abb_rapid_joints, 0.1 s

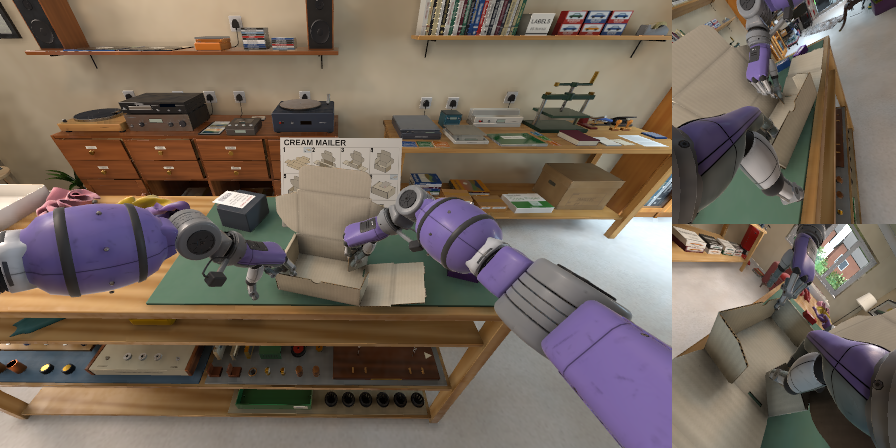R joints 83 16 -58 45 94 -63 -79, 624 -49 888, 18 9 -98, 3 100 9, 0, tips 31 52 120, 17 50 123, 6 45 62, -11 44 57. L joints 103 50 -103 96 89 -34 -11, 521 139 909, 1 0 -100, -58 81 -1, 51, tips 15 -1 124, 15 -92 125, 6 -43 75, -10 -40 66. Torso joints 471. Base. Head 0 38. Camera 152 0 1372, 79 0 -61, 0 -100 0
T_ROB_R: MoveAbsJ [82.9,16.4,-57.9,45.3,93.6,-63.4,-79.5], vmax, fine, tool0;
T_ROB_R: g_MoveTo 0.0;
T_ROB_R: Set_thumb [31.5,51.5,120.2];
T_ROB_R: Set_index [17.1,49.9,123.3];
T_ROB_R: Set_middle [6.5,44.9,62.2];
T_ROB_R: Set_ring [-10.8,43.8,56.7];
T_ROB_L: MoveAbsJ [102.7,50.4,-103.3,96.3,88.7,-34.1,-11.0], vmax, fine, tool0;
T_ROB_L: g_MoveTo 51.1;
T_ROB_L: Set_thumb [14.8,-1.5,124.2];
T_ROB_L: Set_index [14.6,-91.7,125.3];
T_ROB_L: Set_middle [5.9,-43.3,74.6];
T_ROB_L: Set_ring [-9.9,-40.0,66.2];
Set_torso [470.6];
Set_base [0.0,0.0,0.0];
Set_head [0.1,38.0];

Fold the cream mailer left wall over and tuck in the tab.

T_ROB_R: MoveAbsJ [82.4,16.4,-57.6,45.4,93.7,-62.3,-79.2], vmax, fine, tool0;
T_ROB_R: Set_thumb [22.5,81.8,100.2];
T_ROB_R: Set_index [24.9,15.9,99.6];
T_ROB_R: Set_ring [-10.1,43.6,56.0];
T_ROB_L: MoveAbsJ [97.1,45.2,-94.1,80.6,111.8,-43.3,-47.4], vmax, fine, tool0;
T_ROB_L: g_MoveTo 50.1;
T_ROB_L: Set_thumb [14.8,-1.4,124.0];
T_ROB_L: Set_index [16.2,-89.4,126.1];
T_ROB_L: Set_middle [5.9,-43.6,75.0];
T_ROB_L: Set_ring [-9.9,-40.0,66.3];
Set_base [0.0,-0.2,0.0];
Set_head [-0.1,38.0];
